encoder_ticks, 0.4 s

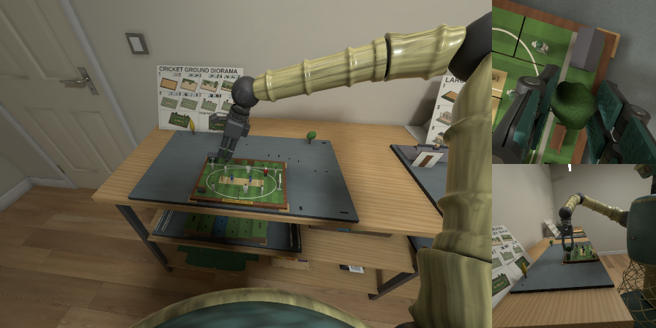R joints 125 33 58 112 -61 -53 -13, 684 -5 87, 7 32 -95, 97 -24 -1, 37. Torso joints 508. Base. Head -7 42. Camera 133 -11 514, 74 -9 -67, -12 -99 0
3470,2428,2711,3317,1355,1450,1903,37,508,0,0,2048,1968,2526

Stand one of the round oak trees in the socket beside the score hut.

3465,2428,2705,3320,1349,1461,1905,0,508,0,0,2048,1969,2526
